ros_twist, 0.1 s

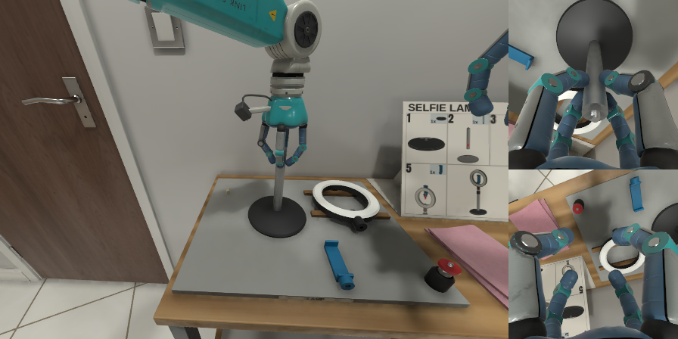R 356 -254 303, 0 0 -100, 89 45 0, 53, tips 0 -33 124, 33 0 123, 0 33 123, -33 0 123. L 513 -37 171, 0 0 -100, 22 97 0, 18, tips 0 17 123, 15 0 124, 0 -15 124, -17 0 124. Base. Head 3 29. Camera 167 4 334, 88 4 -48, 5 -100 0

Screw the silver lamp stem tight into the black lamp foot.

right_twist: {linear: {x: 0.000, y: 0.000, z: 0.000}, angular: {x: 0.00, y: 0.00, z: 0.00}}
right_gripper: {position: 0.053}
right_thumb: {thumb_x: 0.000, thumb_y: 0.000, thumb_z: 0.000}
right_index: {index_x: 0.000, index_y: 0.000, index_z: 0.000}
right_middle: {middle_x: 0.000, middle_y: 0.000, middle_z: 0.000}
right_ring: {ring_x: 0.000, ring_y: 0.000, ring_z: 0.000}
left_twist: {linear: {x: 0.008, y: -0.001, z: -0.002}, angular: {x: -0.05, y: -0.06, z: -1.69}}
left_gripper: {position: 0.001}
left_thumb: {thumb_x: 0.000, thumb_y: -0.041, thumb_z: -0.025}
left_index: {index_x: -0.058, index_y: 0.000, index_z: -0.030}
left_middle: {middle_x: 0.000, middle_y: 0.062, middle_z: -0.030}
left_ring: {ring_x: 0.058, ring_y: 0.000, ring_z: -0.034}
cmd_vel: {linear: {x: 0.000, y: 0.000}, angular: {z: 0.00}}
head: {pan: 0.00, tilt: 0.00}
